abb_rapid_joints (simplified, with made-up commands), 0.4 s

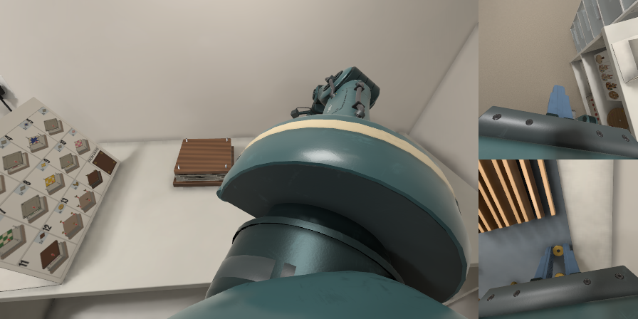R joints 68 93 -128 32 145 -64 -105, 104 -811 21, 0 0 -100, 49 -87 0, 20. L joints 96 67 -88 128 -103 84 62, 428 251 203, 37 -1 -93, -1 -100 0, 0. Torso joints 360. Base. Head -64 40. Camera 66 -77 518, 33 -69 -64, -90 -43 0
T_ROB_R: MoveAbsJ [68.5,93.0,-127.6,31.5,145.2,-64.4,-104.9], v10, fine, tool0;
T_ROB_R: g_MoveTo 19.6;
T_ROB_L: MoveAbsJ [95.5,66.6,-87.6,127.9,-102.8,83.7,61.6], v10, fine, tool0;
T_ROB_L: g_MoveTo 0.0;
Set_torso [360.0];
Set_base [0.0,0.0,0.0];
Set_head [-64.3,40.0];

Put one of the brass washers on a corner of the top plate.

T_ROB_R: MoveAbsJ [69.7,99.1,-111.0,39.4,125.6,-68.0,-96.9], v200, fine, tool0;
T_ROB_R: g_MoveTo 13.8;
